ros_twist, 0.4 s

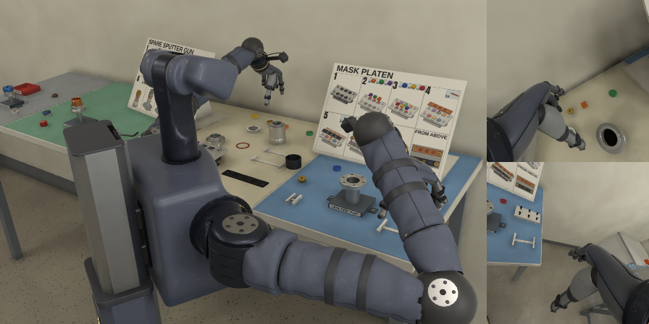R 449 -204 196, 0 0 -100, 100 0 0, 96, tips 15 -12 123, 21 106 124, 4 106 125, -13 107 122, -28 104 102. L 592 643 140, 1 -3 -100, -82 -58 1, 72, tips 15 12 123, 15 -106 124, 6 -43 74, -10 -40 66, -21 -39 59. Base. Camera -210 -916 785, 35 82 -45, 91 -42 -5

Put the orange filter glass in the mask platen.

right_twist: {linear: {x: 0.000, y: 0.000, z: 0.000}, angular: {x: 0.00, y: 0.00, z: 0.00}}
right_gripper: {position: 0.096}
right_thumb: {thumb_x: 0.000, thumb_y: 0.000, thumb_z: 0.000}
right_index: {index_x: 0.000, index_y: 0.000, index_z: 0.000}
right_middle: {middle_x: 0.000, middle_y: 0.000, middle_z: 0.000}
right_ring: {ring_x: 0.000, ring_y: 0.000, ring_z: 0.000}
right_little: {little_x: 0.000, little_y: 0.000, little_z: 0.000}
left_twist: {linear: {x: 0.016, y: -0.006, z: 0.003}, angular: {x: 0.05, y: 0.02, z: -0.02}}
left_gripper: {position: 0.071}
left_thumb: {thumb_x: 0.000, thumb_y: 0.000, thumb_z: 0.000}
left_index: {index_x: 0.000, index_y: 0.000, index_z: 0.000}
left_middle: {middle_x: 0.000, middle_y: 0.000, middle_z: 0.000}
left_ring: {ring_x: 0.000, ring_y: 0.000, ring_z: 0.000}
left_little: {little_x: 0.000, little_y: 0.000, little_z: 0.000}
cmd_vel: {linear: {x: 0.000, y: 0.000}, angular: {z: 0.000}}
